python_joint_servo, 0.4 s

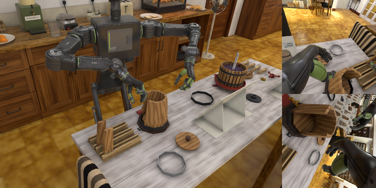R joints 87 39 -101 121 40 -47 -6, 476 -36 991, 69 -10 -71, -1 99 -15, 34, tips 15 22 125, 24 71 125, 6 71 126, -10 40 66, -21 39 60. L joints 83 77 -92 116 82 -32 66, 476 222 1031, 2 -70 -71, -98 -13 11, 35, tips 15 -22 124, 24 -72 125, 6 -71 125, -10 -40 66, -21 -39 60. Torso joints 467. Base. Camera 1362 -444 1679, -75 36 -55, 41 91 4
right.servo_j([1.525, 0.679, -1.767, 2.120, 0.696, -0.826, -0.100])
right.gripper.move(0.034)
right.move_thumb(0.015, 0.022, 0.125)
right.move_index(0.024, 0.071, 0.125)
right.move_middle(0.006, 0.071, 0.126)
right.move_ring(-0.010, 0.040, 0.066)
right.move_little(-0.021, 0.039, 0.060)
left.servo_j([1.443, 1.346, -1.608, 2.033, 1.439, -0.555, 1.160])
left.gripper.move(0.035)
left.move_thumb(0.015, -0.022, 0.124)
left.move_index(0.024, -0.072, 0.125)
left.move_middle(0.006, -0.071, 0.125)
left.move_ring(-0.010, -0.040, 0.066)
left.move_little(-0.021, -0.039, 0.060)
torso.move(0.467)
base.move(0.000, 0.000, 0.000)

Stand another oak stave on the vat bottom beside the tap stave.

right.servo_j([1.484, 0.707, -1.722, 2.169, 0.572, -1.067, 0.170])
right.move_index(0.023, 0.071, 0.125)
right.move_ring(-0.010, 0.040, 0.067)
right.move_little(-0.021, 0.039, 0.059)
left.servo_j([1.445, 1.346, -1.606, 2.033, 1.441, -0.558, 1.159])
left.gripper.move(0.034)
left.move_thumb(0.015, -0.021, 0.124)
left.move_index(0.024, -0.071, 0.125)
left.move_middle(0.006, -0.071, 0.126)
left.move_ring(-0.010, -0.040, 0.067)
torso.move(0.466)
